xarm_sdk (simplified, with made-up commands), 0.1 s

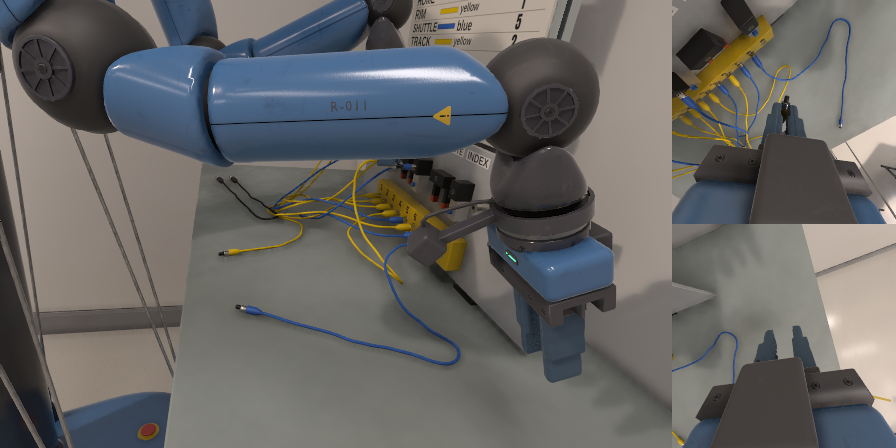R 650 -293 144, 38 4 -93, 10 -100 0, 25. L 540 69 220, 16 -9 -98, -53 -85 -1, 10. Base. Camera 430 -582 362, 6 92 -38, 99 -1 12
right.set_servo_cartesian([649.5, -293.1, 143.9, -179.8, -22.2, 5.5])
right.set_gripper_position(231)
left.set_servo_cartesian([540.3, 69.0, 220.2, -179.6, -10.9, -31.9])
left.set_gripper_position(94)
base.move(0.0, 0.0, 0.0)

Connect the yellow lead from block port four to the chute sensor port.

right.set_servo_cartesian([649.4, -293.1, 144.0, -179.8, -22.2, 5.5])
left.set_servo_cartesian([555.2, 86.5, 219.9, -179.6, -10.9, -22.4])
left.set_gripper_position(4)
